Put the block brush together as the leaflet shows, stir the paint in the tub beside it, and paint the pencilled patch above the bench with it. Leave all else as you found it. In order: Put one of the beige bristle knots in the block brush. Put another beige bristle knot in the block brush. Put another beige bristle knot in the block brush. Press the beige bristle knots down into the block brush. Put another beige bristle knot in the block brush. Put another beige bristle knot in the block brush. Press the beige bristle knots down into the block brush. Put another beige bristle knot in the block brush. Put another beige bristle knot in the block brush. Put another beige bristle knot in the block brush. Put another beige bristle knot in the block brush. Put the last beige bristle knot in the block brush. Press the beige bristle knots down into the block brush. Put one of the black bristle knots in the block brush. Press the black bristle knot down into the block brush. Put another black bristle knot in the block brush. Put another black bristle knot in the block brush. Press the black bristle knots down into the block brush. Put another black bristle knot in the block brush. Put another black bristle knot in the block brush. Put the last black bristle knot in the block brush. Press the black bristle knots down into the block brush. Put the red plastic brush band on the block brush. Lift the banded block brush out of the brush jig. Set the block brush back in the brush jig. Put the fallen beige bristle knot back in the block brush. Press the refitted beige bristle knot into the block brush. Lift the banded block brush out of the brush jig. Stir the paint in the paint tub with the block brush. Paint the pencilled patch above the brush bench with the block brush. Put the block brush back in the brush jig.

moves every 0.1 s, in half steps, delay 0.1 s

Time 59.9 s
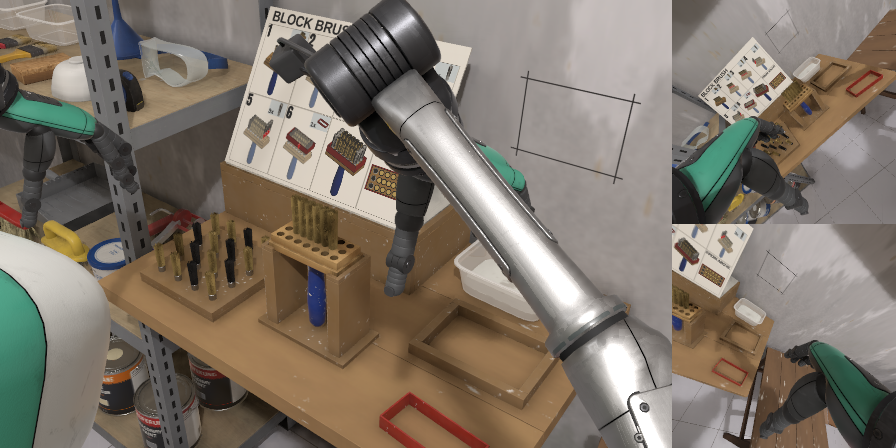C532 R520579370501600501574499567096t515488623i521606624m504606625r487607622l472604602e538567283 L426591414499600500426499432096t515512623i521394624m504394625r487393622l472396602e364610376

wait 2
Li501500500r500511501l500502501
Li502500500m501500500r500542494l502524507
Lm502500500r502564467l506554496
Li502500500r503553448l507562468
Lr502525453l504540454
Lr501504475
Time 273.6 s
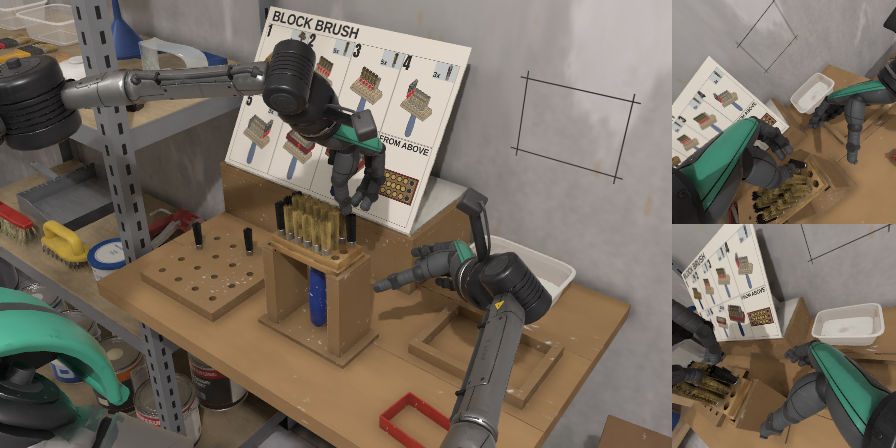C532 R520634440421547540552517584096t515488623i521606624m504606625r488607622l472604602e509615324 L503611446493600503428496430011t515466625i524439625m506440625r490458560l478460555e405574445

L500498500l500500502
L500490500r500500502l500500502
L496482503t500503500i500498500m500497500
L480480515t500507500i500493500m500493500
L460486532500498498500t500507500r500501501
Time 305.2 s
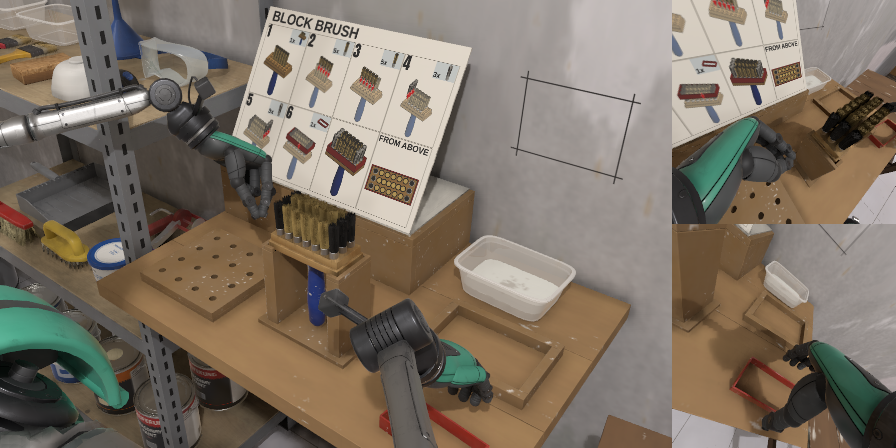C532 R526657398501600501571499571087t515496624i521598626m504598625r488599622l472599605e509599295 L467634476521576438417480448000t516456624i524449625m505453623r490457556l478458551e358602462

L502512500496502499500
hold
hold
R501520504t500503500i500498500m500497500r500497500
R501538508t500505500i500496500m500495500r500495500l500498501
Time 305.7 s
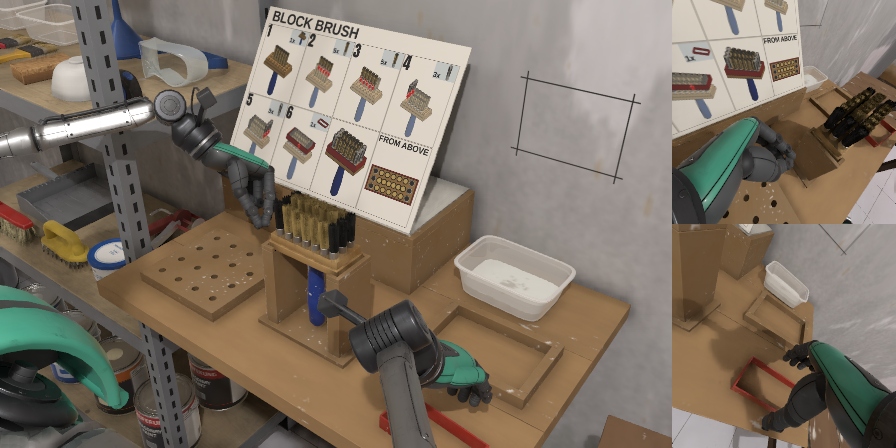C532 R526659398501600501571499571086t515496624i521598626m504598625r488598622l472599605e509600295 L467636475521574436416480449000t516456624i524449625m505453623r490457556l478458551e358603461

R499542506t500502500i500498500m500499500
R502528502t500508501i500497500m500498500l501496502
R500516500t500501500l501500500
Rt500506500m500498500l500498501
Rt500498500
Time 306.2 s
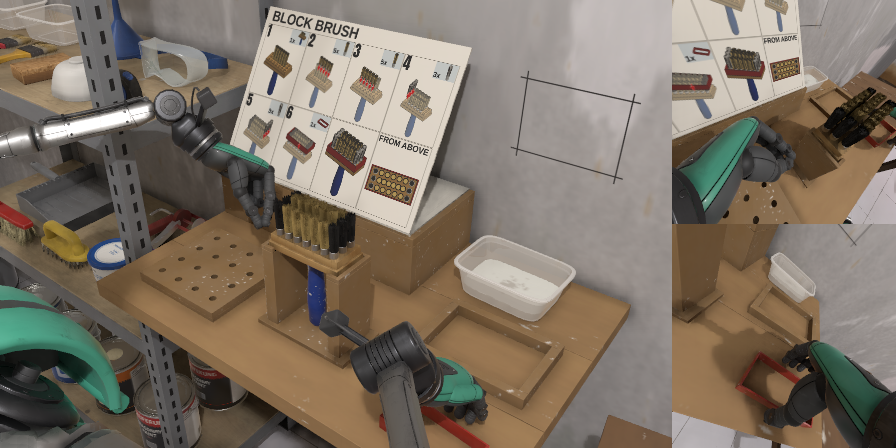C532 R526665399501600501571499571076t515502625i521593626m504594625r488594622l473596606e509603297 L467636475521574436416480449000t516456624i524449625m505453623r490457556l478458551e358603462

Rt500501500i500498500m500497500r500497500l500498501
Rt500505500i500493500m500492500r500492500l500494502
Rt500510500i500489500m500488500r500488500l500489502
Rt500510500i500489500m500489500r500489500l500490502
Rt500507500i500497500m500498500r500495500
Rt501520497i500491499m500496499r500497500l500497500
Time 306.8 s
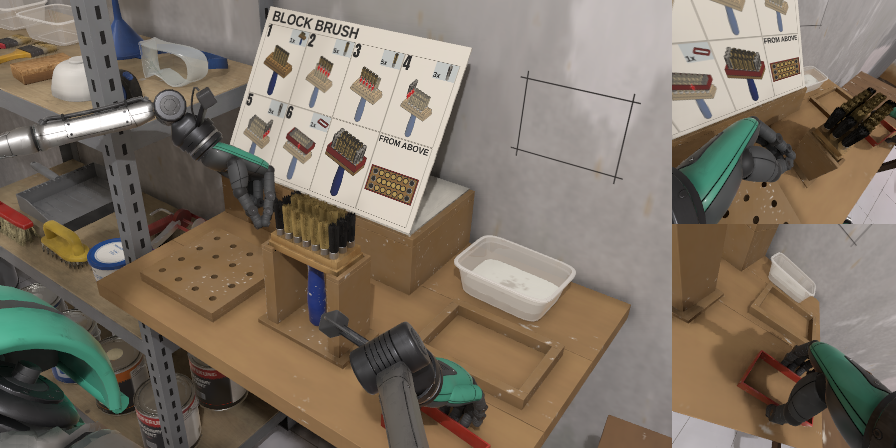C532 R526665399501600501571499571057t515510625i521583626m504582625r488582622l472585609e509603297 L467636476521574436416480449000t516456624i524449625m505453623r490457556l478458551e358603462

Rt502534493i500485498m500493498r500496499
Rt502535492i500482498m500490498r500495499
Rt501532492i500480497m500488498l500498500
Rt500527494i500483498m500489498l500496500
Rt499522496i500486499m500491499r500496500
